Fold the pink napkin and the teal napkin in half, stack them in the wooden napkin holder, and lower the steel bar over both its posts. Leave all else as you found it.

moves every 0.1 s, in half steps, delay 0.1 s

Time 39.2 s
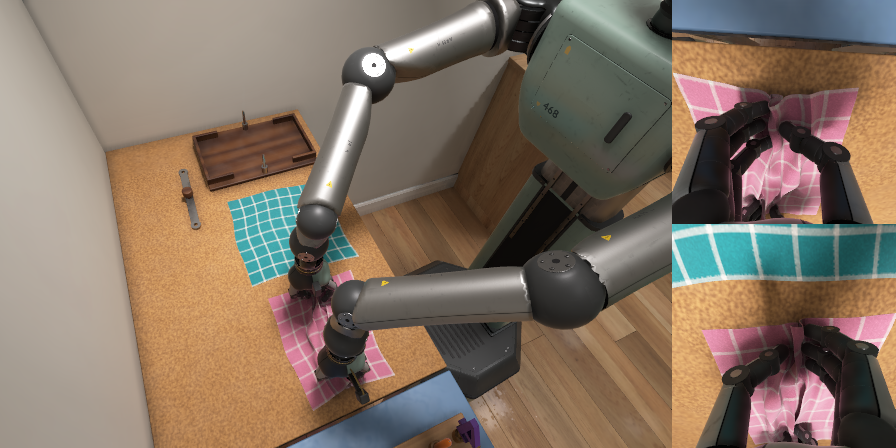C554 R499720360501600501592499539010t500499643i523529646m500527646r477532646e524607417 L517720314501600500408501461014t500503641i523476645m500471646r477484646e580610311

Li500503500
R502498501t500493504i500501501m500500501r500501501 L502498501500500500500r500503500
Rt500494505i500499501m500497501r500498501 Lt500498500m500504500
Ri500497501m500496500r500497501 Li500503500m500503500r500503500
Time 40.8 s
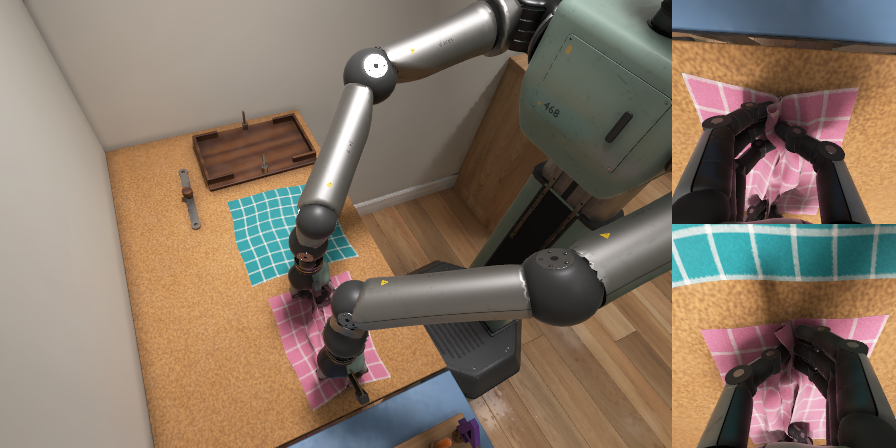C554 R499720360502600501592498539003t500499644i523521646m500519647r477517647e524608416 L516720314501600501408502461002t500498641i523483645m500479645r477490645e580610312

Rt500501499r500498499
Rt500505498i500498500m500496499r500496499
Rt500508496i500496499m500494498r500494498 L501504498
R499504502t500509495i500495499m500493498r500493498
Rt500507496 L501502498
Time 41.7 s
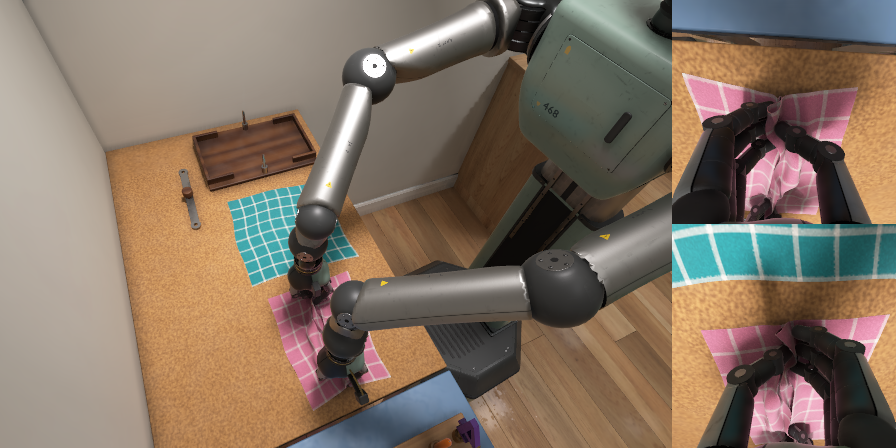C554 R499720360502600501592498539000t500502643i523517645m500520646r477512645e524608417 L516720314502600501408502461002t500498641i523483645m500479645r477490645e580610312

hold
Li500502500
Lt500497499m500502500r500504499
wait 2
Li500502500r500504499
Lt500497499
Lm500503500
R502496501 L500496500r500505499
R502474501 L500476500
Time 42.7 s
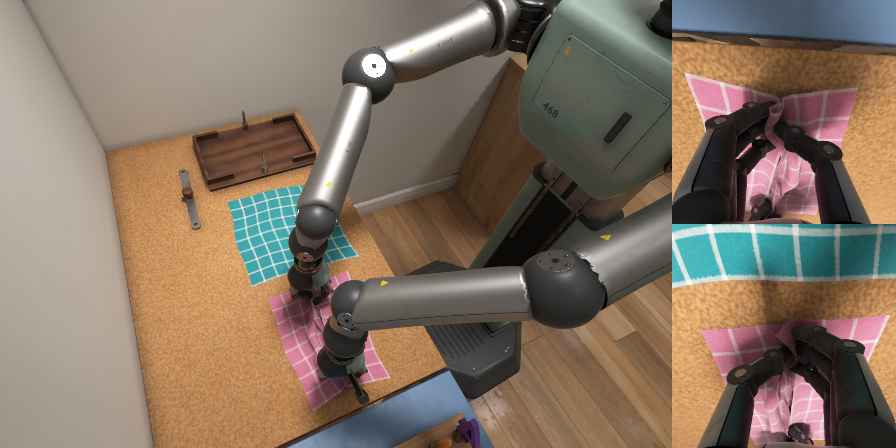C554 R499720360502600501592498539000t500502643i523517645m500520646r477512645e524607417 L516720314501600500408502461001t500498641i523484646m500479646r477491645e580609311

R502452501 L503452500t500496498i500502499
R502440501 L506440499m500504499
R503444503t500506497 L506442502
R503466503 L506464502
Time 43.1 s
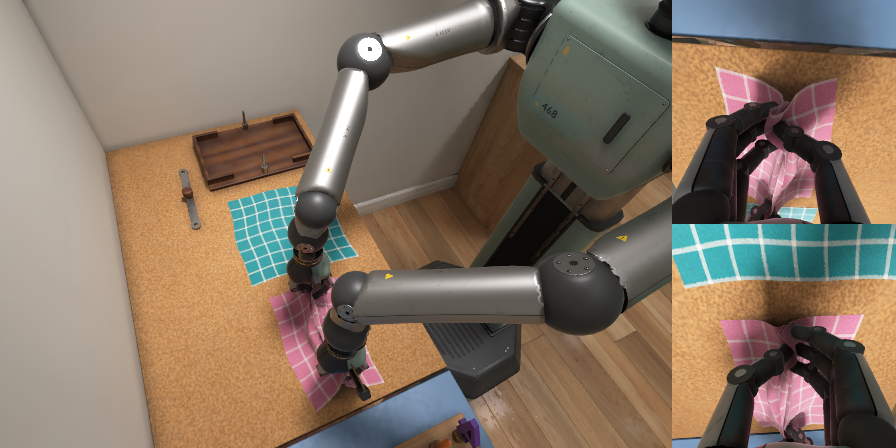C554 R498712360501600500592499539000t500502643i523517645m500519646r477511645e522602420 L516712314501600500408501461000t500497641i523486645m500479646r477494645e581604307

R503488500
R502498501
Rm500492498
hold
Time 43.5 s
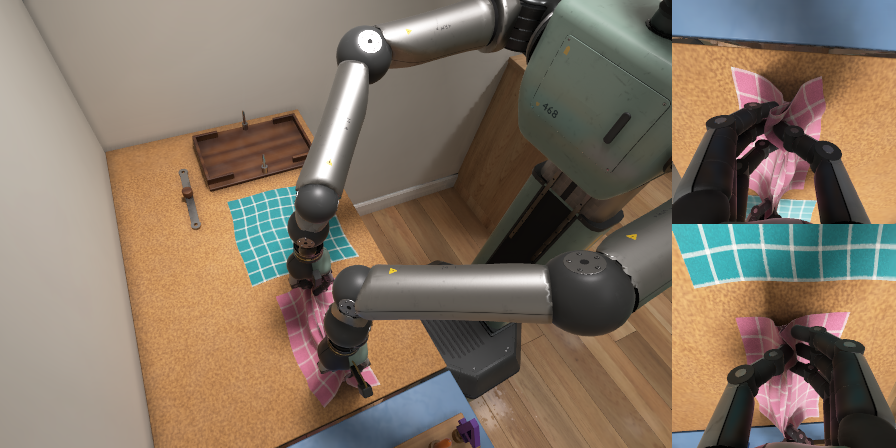C554 R499707360501600501592498539000t500502643i523517645m500519646r477511645e521599421 L516708314501600500408501461000t500497641i523486645m500479646r477494645e581601306

L504498501
hold
hold
L504500501
hold
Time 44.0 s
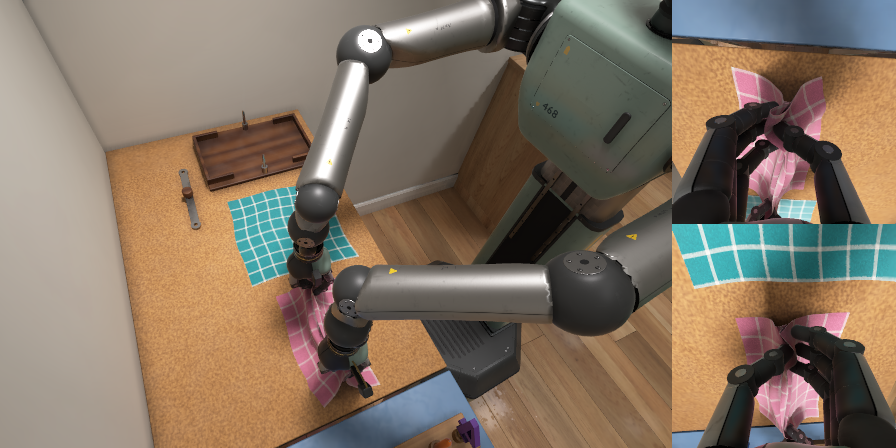C554 R499707360501600501592499539000t500502643i523517645m500519646r477511645e521599421 L516708314501600500408501461000t500497641i523486645m500479646r477494645e581601306

hold
hold
R502472501500504500500 L503470500500504503500
R502444501500508500500 L503442500500508503500
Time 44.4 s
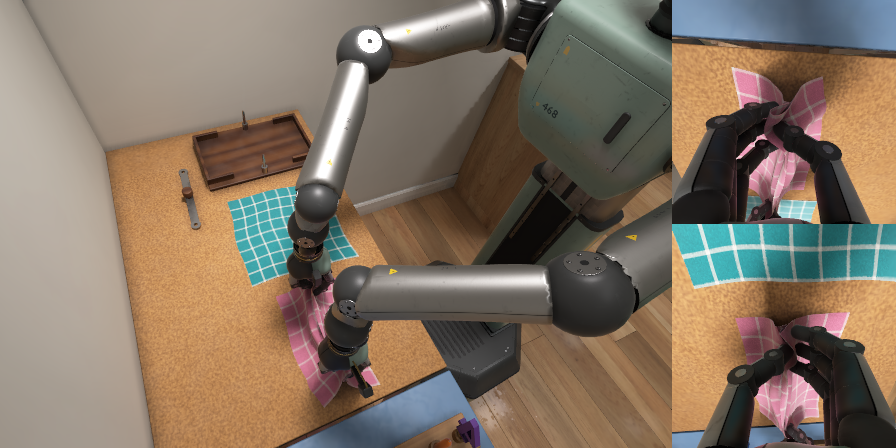C554 R499707360502600501592498538000t500502643i523517645m500519646r477511645e521599421 L517708314501600500408501462000t500497641i523486645m500479646r477494645e582601306

R503426500499506502500 L504424498
R507424501500502503500 L507422501500502500500
R511422499502504501500 L507420495500504503500
R519424495504508501500e505454491 L508422491502508504500
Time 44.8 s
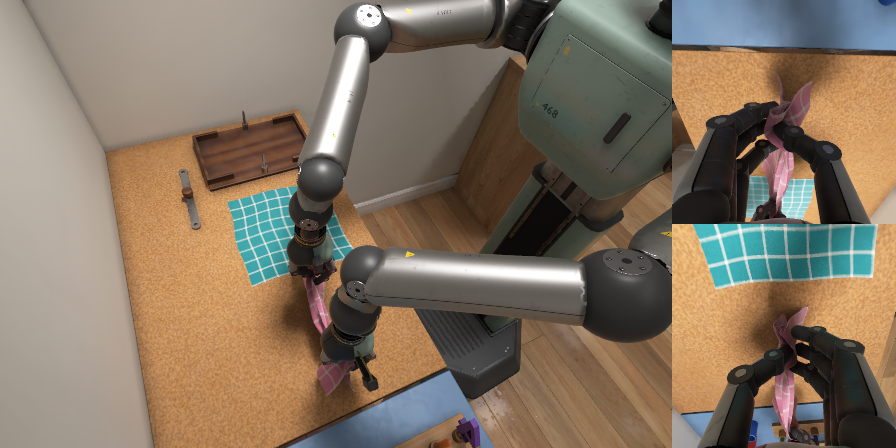C554 R499694360500600500594500535000t500502643i523517645m500519646r477511645e520591424 L517694314500600500406500465000t500497641i523486645m500479646r477494645e584591301

R532428490507512501500e512444479 L511426483502514507500
R544432485507516501500e520438467 L516430477504518508500r500502499
R550436484509520502500e524440465 L519436474504518511500
R551438483509522502500e530438457 L518438476504520511500i500501500
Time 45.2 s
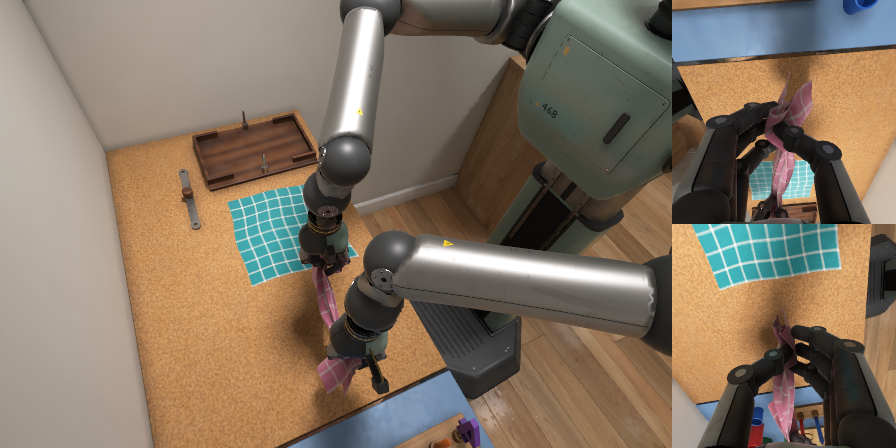C554 R506676358500600505597499525000t500502643i523517645m500519647r477511645e522579422 L519676310494600502403495475000t500497641i523486645m500479646r477494645e591581293

R548446483510520500500e534446456 L516446477502520510500
R538454485507516501500e532456462 L513454482501516508500
R522474492504510501500 L508474491502510504500
L503490500
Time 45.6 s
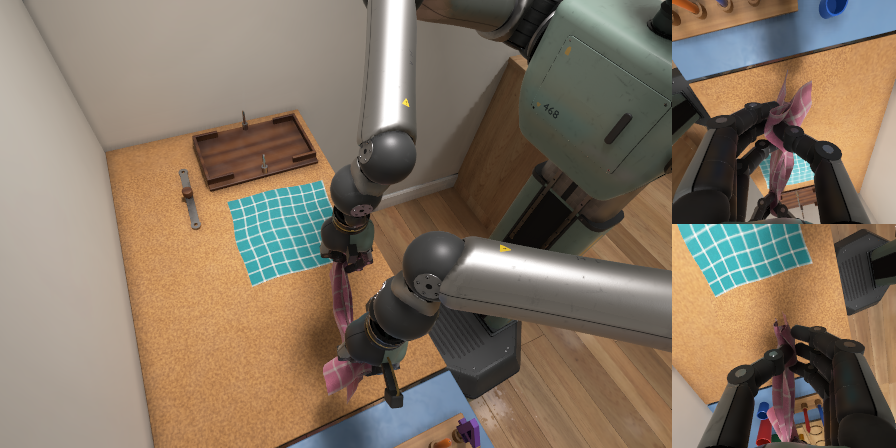C554 R515666354499599510599499513000t500502643i523517645m500519647r477511645e528566415 L522667305488599505402488487000t500497641i523486645m500479646r477494645e600574285

L500498503500500500500
hold
hold
hold
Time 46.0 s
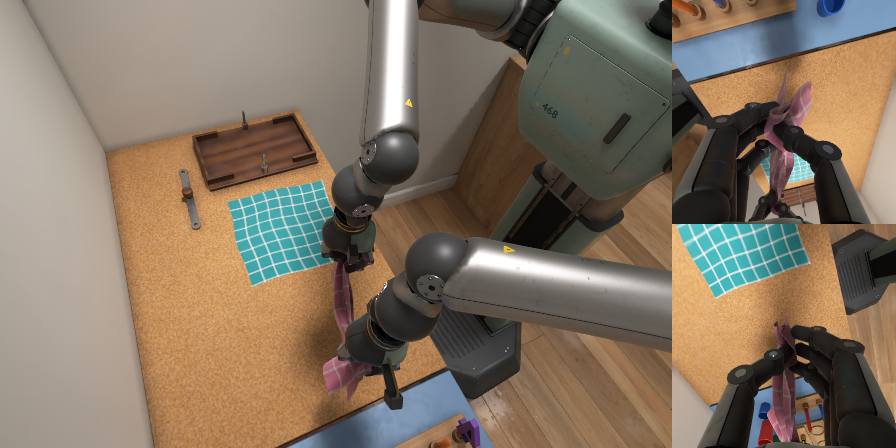C554 R515666354499599511599499511000t500502643i523517645m500519647r477511645e529566414 L521665305487599506401488489000t500497641i523486645m500479646r477494645e601574285

hold
B500500499
B502499493
B506497482
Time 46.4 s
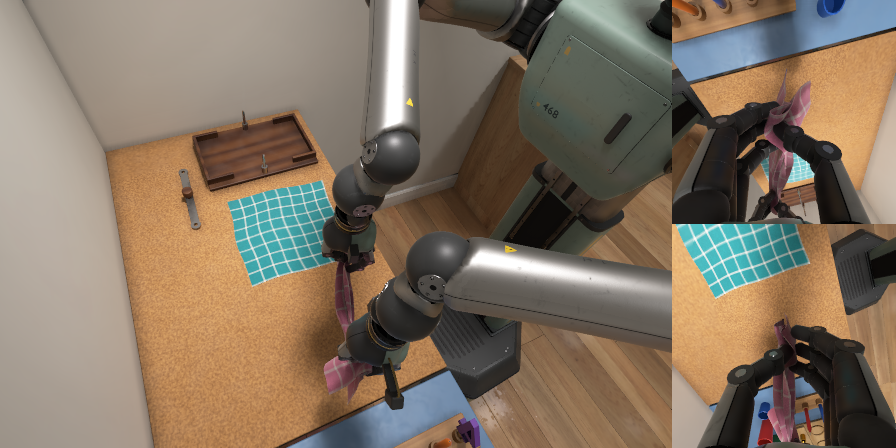C554 R515665354499599511599499511000t500502643i523517645m500519647r477511645e529566414 L521665305487599506401488489000t500497641i523486645m500479646r477494645e601574285

B510495471
B514493461
B517491451
B520489442
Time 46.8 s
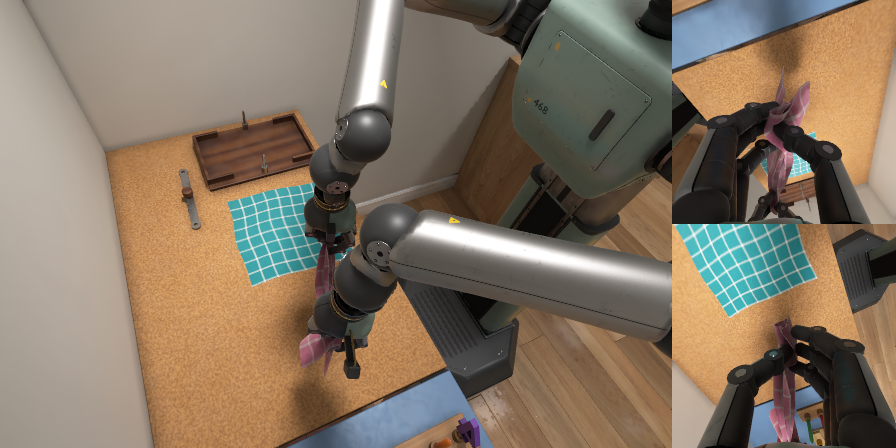C554 R507665364500599511600499503000t500502643i523517645m500519647r477511645e525566423 L510665315488599507401488496000t500497641i523486645m500479646r477494645e586574289

B522488436
B524487430
B525486425
B526486423
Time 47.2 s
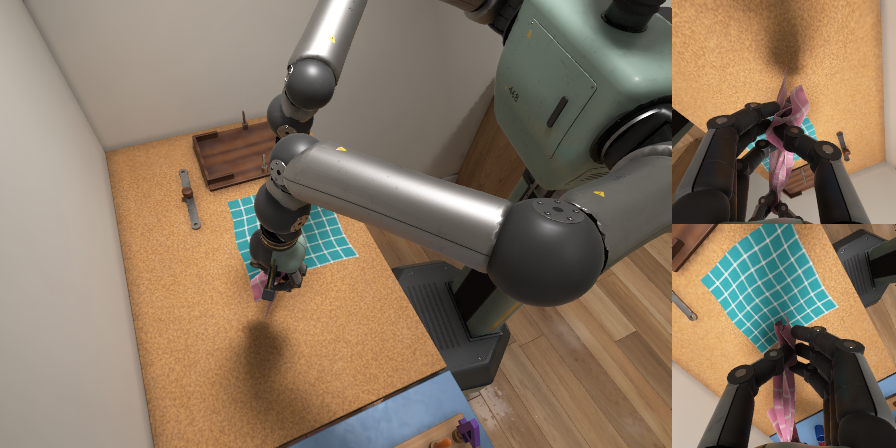C554 R488665397503599511598499481000t500502643i523517645m500519647r477511645e519566446 L480665348490599509402488518000t500497641i523487645m500479646r477494645e554574303

B526486422
B527485420
B526486423
Rt500506497 B525486427
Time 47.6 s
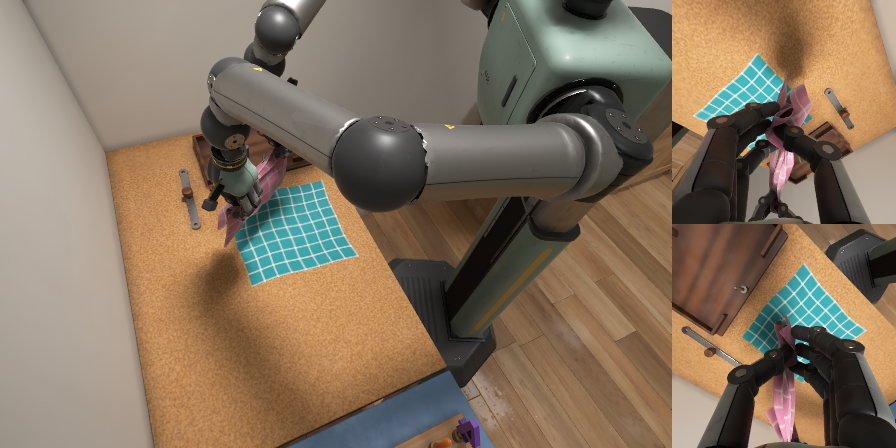C554 R478666430505599510592499461000t500502643i523517645m500519647r477511645e519566476 L459666384492599511408488538000t500497641i523487645m500479646r477495645e519574328

B523487432
B520489440
B517491447
B515492457
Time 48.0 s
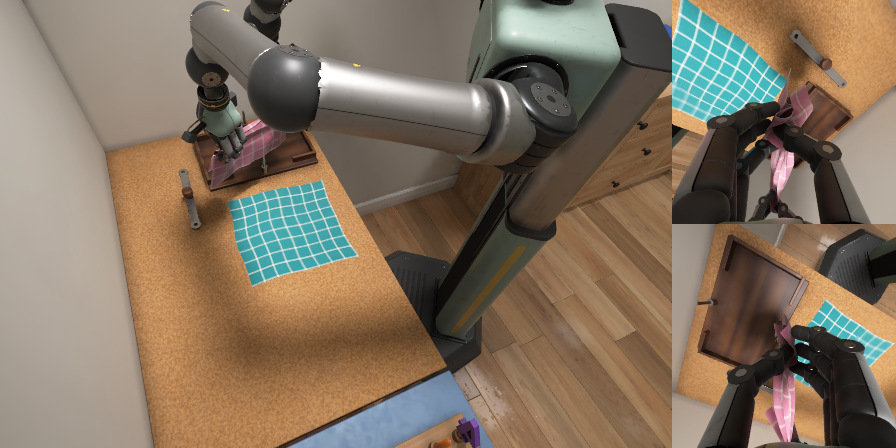C554 R474666468507599508581499441000t500503643i523517645m500519647r477511645e524566501 L446666428495599512419488558000t500496641i523487645m500479646r477495645e493573356

B512494466
Ri500499500 B508496477
B504498488
hold
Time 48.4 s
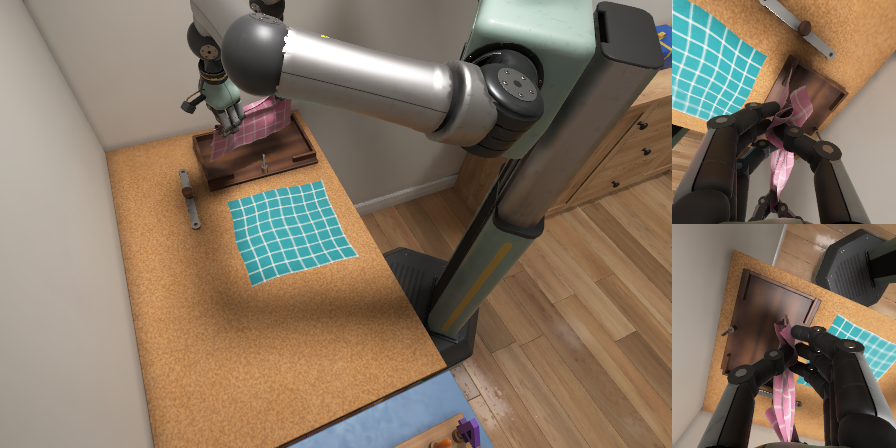C554 R475666483508599508576499434000t500503643i523517645m500519647r477511645e529566513 L444665445496599513425488565000t500496641i523487645m500479646r477495645e483573372

Rr500499500
hold
hold
hold
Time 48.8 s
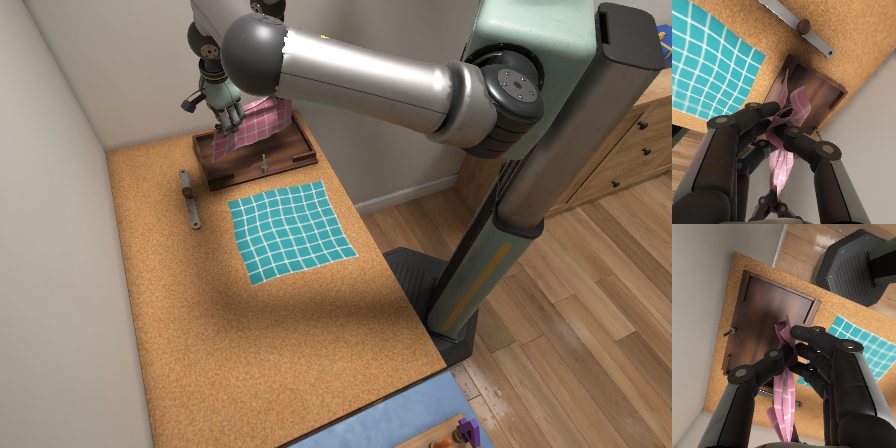C554 R476665483508599508575499434000t500503643i523516645m500519647r477511645e529566514 L444665445495599513425488565000t500496641i523487645m500479646r477495645e482573373

hold
R504498501
hold
hold
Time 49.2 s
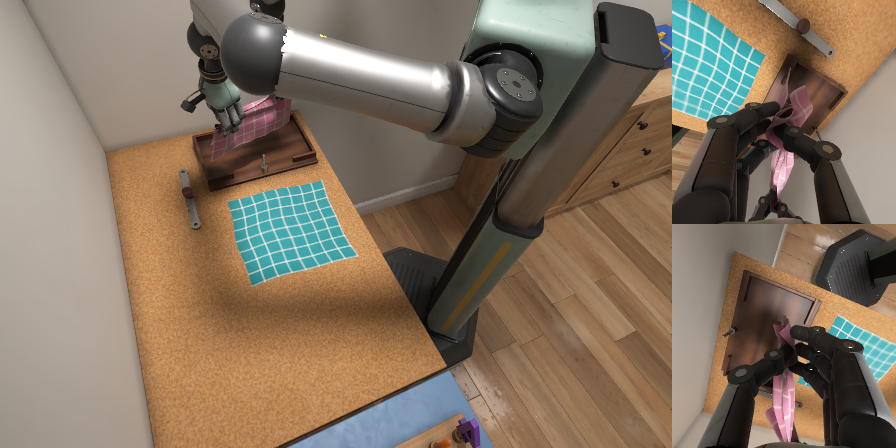C554 R476666483508599508575499434000t500503643i523516645m500519647r477511645e529566514 L444665446496599513425488565000t500496641i523487645m500479646r477495645e482574374

hold
hold
hold
R501498514500508500500 L491498524502508504500
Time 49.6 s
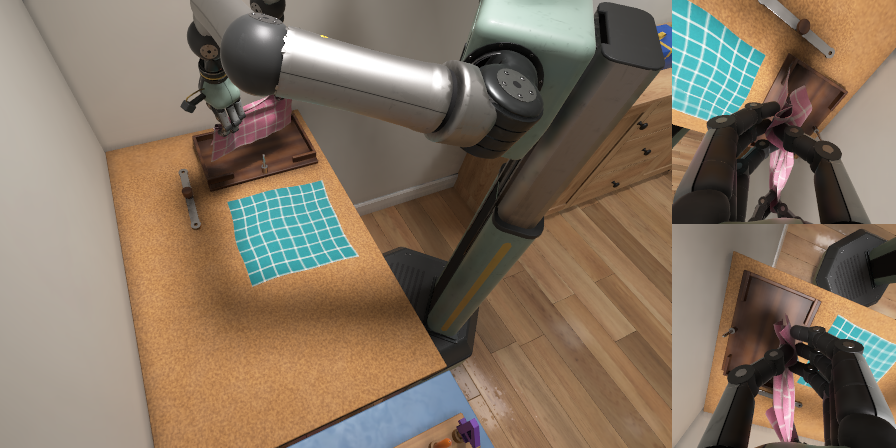C554 R476665483508599508575499434000t500503643i523516645m500519647r477511645e529566514 L444665446496599513425488565000t500496641i523487645m500479646r477495645e482574373

R500498528500516503500 L478498549505516507500
R498498537500520503500 L470498564506520508500
R496498539500524503500 L468498570507522511500
R496498539502526504500 L468498570507524511500
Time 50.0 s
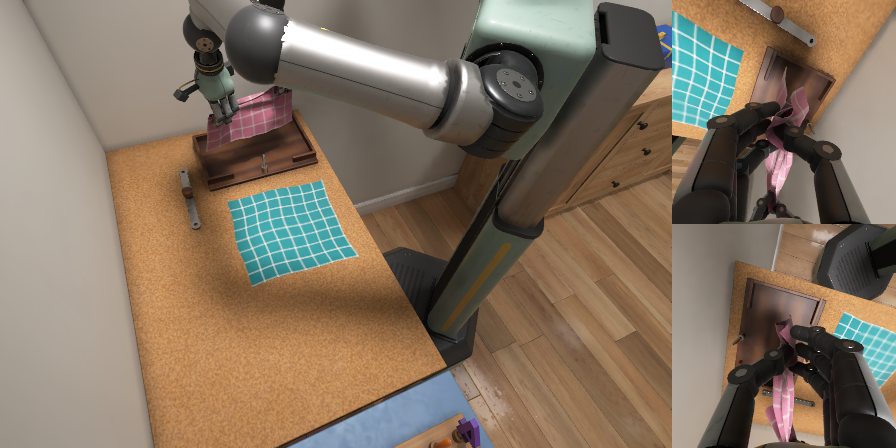C554 R475665489507599507567500426000t500503643i523516645m500519647r477511645e530566517 L438665456493598517434482573000t500496641i523487645m500479646r477495645e482574381

R496498536502524504500 L469498568505524512500
R495498535503524503500 L471496569507524514500
R493498533502526501500 L471496569507524514500
R493496530500524503500 L474498562505522512500
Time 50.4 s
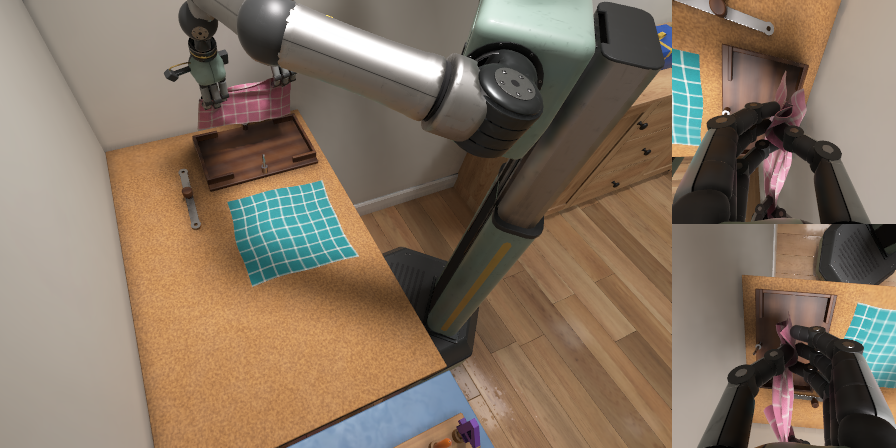C554 R473665496507600507553503416000t500503643i523516645m500519647r477511645e531567521 L431665470489597522448475582000t500496641i523487645m500479646r477495645e484576395

R495498525500518503500 L481498551505518509500
R498498514502510501500 L490498531502510507500
R502498504502504501500 L497498510500504503500
hold
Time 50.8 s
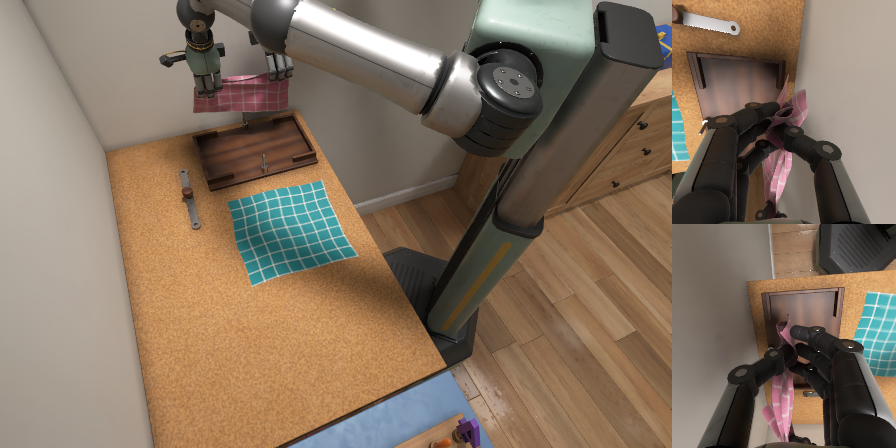C554 R471665502506600507541503409000t500503643i523516645m500519647r477511645e532569523 L426665481486595526461470587000t500496641i523487645m500479646r477495645e487579406

L504498495502500501500
hold
hold
hold
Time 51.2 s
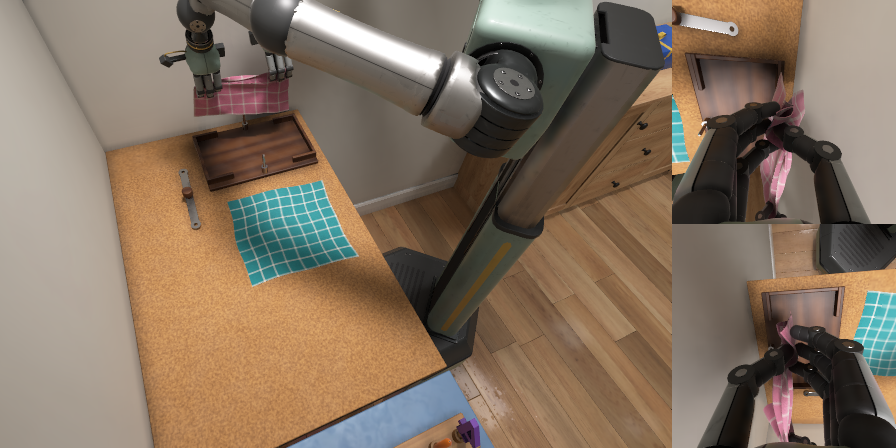C554 R471665502506600507541504409000t500503643i523516645m500519647r477511645e532569524 L426665481486595527462469587000t500496641i523487645m500479646r477495645e487579406

hold
hold
hold
hold
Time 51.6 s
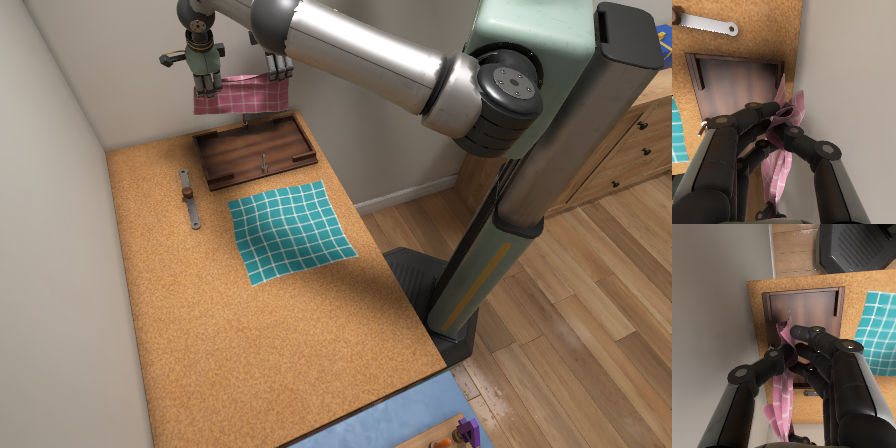C554 R471665502506600507541504409000t500503643i523516645m500519647r477511645e532569524 L426665481485595527462469587000t500496641i523487645m500479646r477495645e487579406

hold
hold
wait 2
R503502500 L504502498
R499526504500496500500 L504526498498496496500
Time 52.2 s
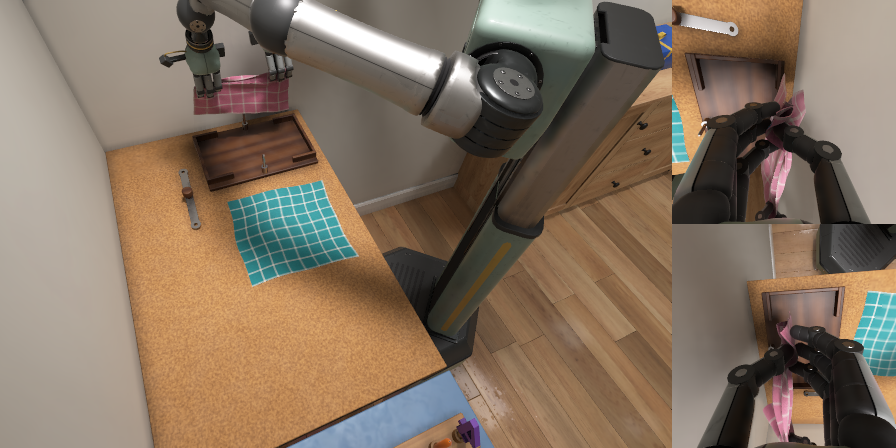C554 R471665502506600507541504409000t500503643i523516645m500519647r477511645e532569524 L426665481485595527462469587000t500496641i523487645m500479646r477495645e487579406

R498552512500492500500 L505552497497492495500
R496572515497488500500 L505570497495488493500r500502500
R496576515499488502500 L505576494495486493500
R497578513499488502500 L509578495495488493500
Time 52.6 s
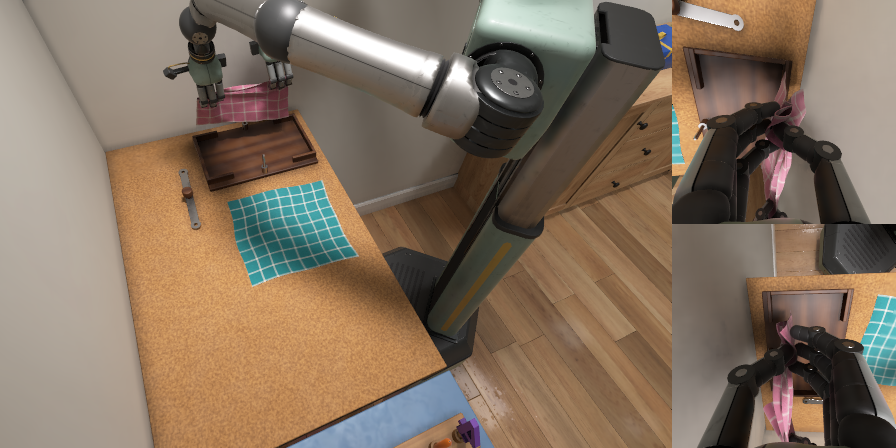C554 R470675504506600506546503411000t500503643i523516645m500519647r477511645e530574524 L426675481488596524456473586000t500496641i523487645m500479646r477495645e488586411

R499572507500488503500e489540491 L510572491495490496500
R508558491503494503500 L513558485497496497500
R513542475505502504500 L512544476
R518536466506506505500 L513536472499504502500
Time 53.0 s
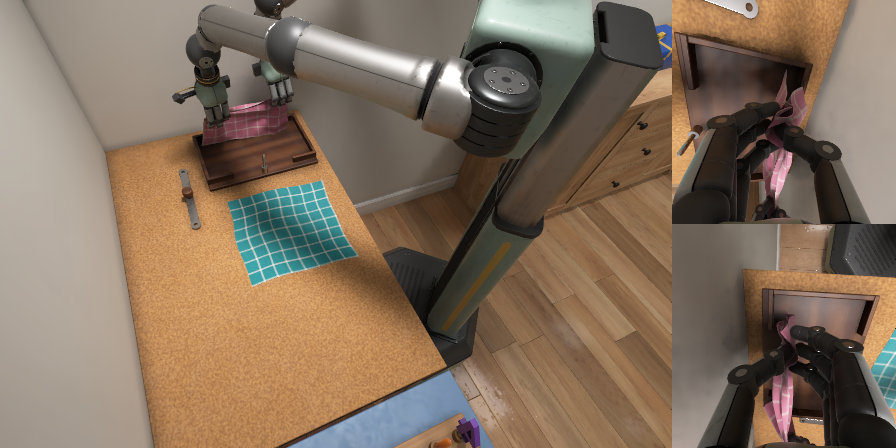C554 R470691505504600507552504415000t500503643i523516645m500519647r477511645e528583523 L428691480490597520449478583000t500496641i523487645m500479646r477495645e491597416

R519532464506506505500 L514532470499506502500
R517532464505506504500 L513530472499506502500
R517532467505506504500 L513530475499506502500
R517532467506506505500 L513532475499506502500
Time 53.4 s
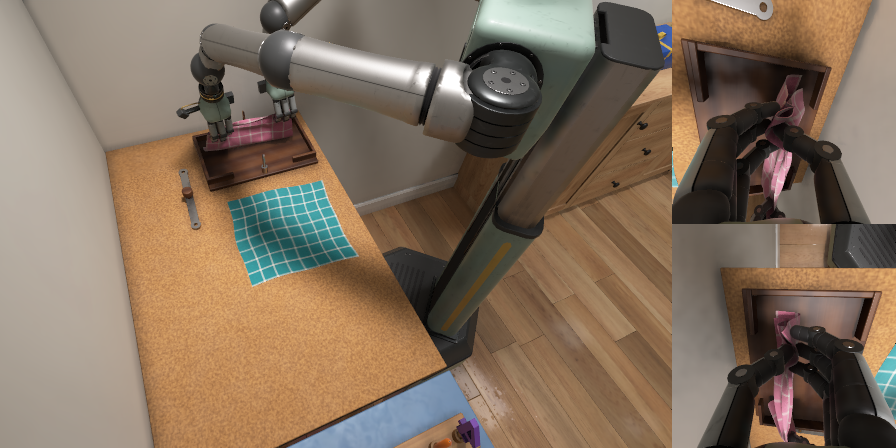C554 R473699498502599511548509413000t500503643i523516645m500519647r477511645e527587521 L430698474490598520453478585000t500496641i523487645m500479646r477495645e488599410

R518532466506506505500 L513532475500506500500
R518530466505504504500 L513530475500506500500
R518530466505504504500 L512530473499506502500
R517530467503506505500 L512528476499506502500
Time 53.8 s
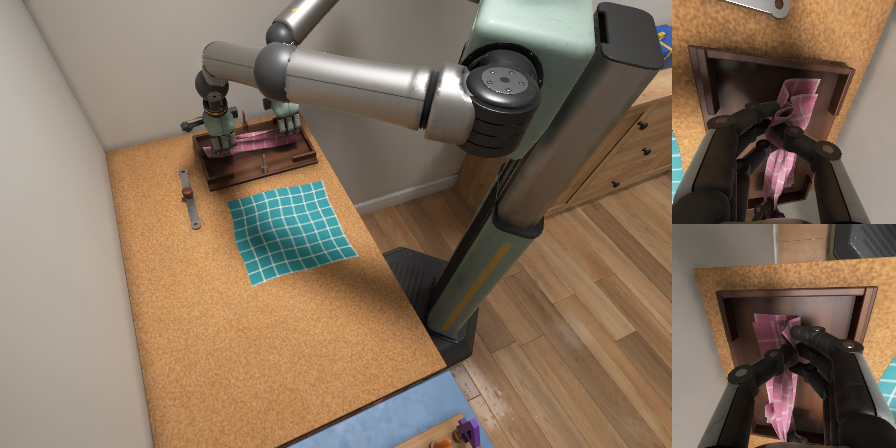C554 R477706491499599515544514411000t500503643i523516645m500519647r477511645e525593517 L432706469491598519457479588000t500496641i523487645m500479646r477495645e486601405

R516528472503506505500 L512526479499506502500
R510516482 L509516486
L505504494
R504500498
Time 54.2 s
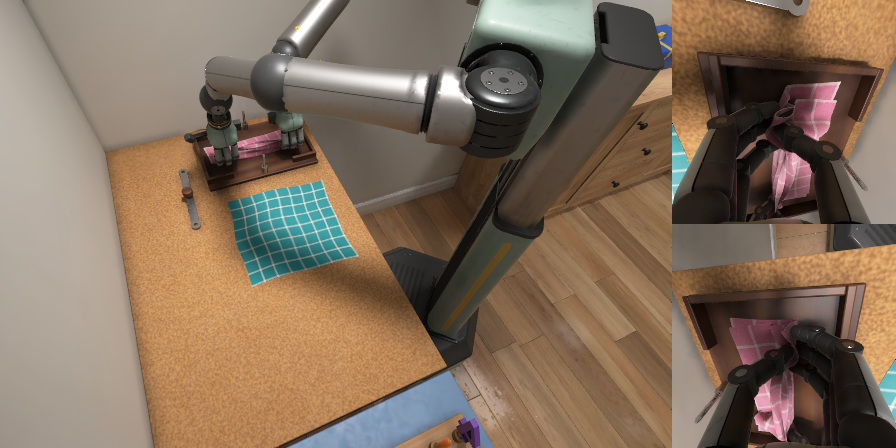C554 R479712485497598517540517410000t500503643i523516645m500519647r477511645e524597513 L434712465491598519460479589000t500496641i523487645m500479646r477495645e485603401

hold
L503498500
hold
hold
hold
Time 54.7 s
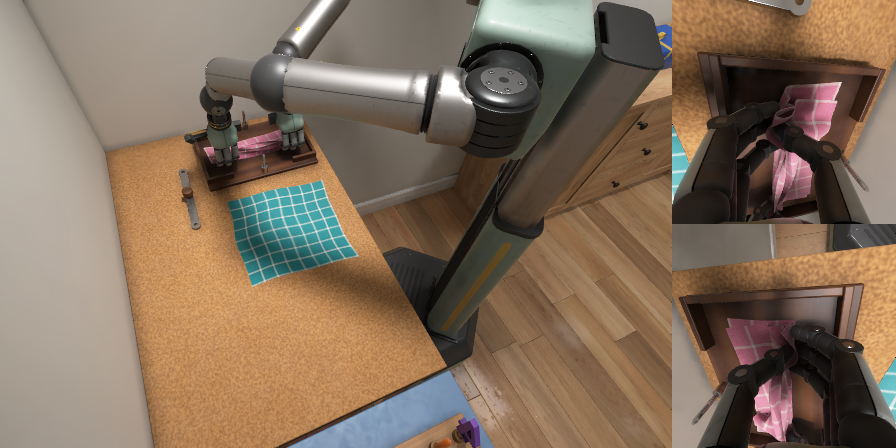C554 R479712485497598517540517410000t500503643i523516645m500519647r477511645e524597513 L434712465491598519460479589000t500496641i523487645m500479646r477495645e485604401

Rt500503497 Lt500499499r500500499
Rt500493500i500501501m500495499r500503501 Lt500508502i500498501m500504500r500495501
Rt500482502i500502501m500498500r500506502 Lt500519503i500496501m500503500r500489501
Rt500479502i500502501m500499500r500507501 Lt500522504i500496502r500488502
Rt500482502m500501500r500505501
Rt500489501 Li500498501
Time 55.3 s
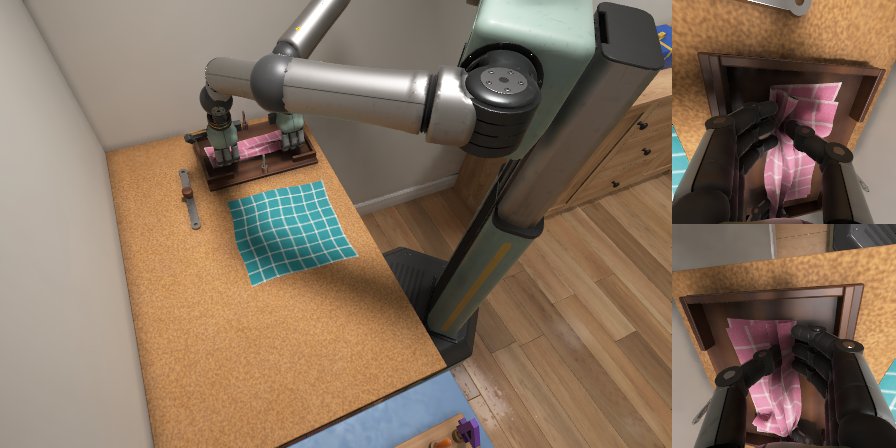C554 R479712485497598517540517410012t500487644i523517646m500517646r477516646e524597513 L434712465491598519460479589013t500512644i523483646m500482646r477485646e485604401

Rt500495500 Lt500505500
hold
L503498497498500499500r500499500
R503496497 L505496494
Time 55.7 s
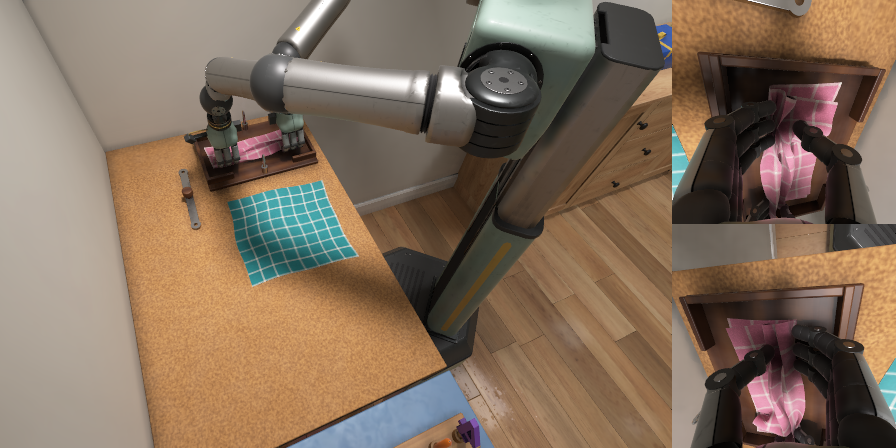C554 R479712485497598517540517410019t500480645i523518646m500518646r477518646e524597513 L434712465491598519460479589020t500519645i523482647m500482646r477483647e485604401

R504496493497500497500 L506496492497500497500
R507494488495500496500 L507494488494500498500
R509494486494500498500m500501500r500501500 L509494486493500496500m500499501
R509494486494500498500 L509492486493500496500
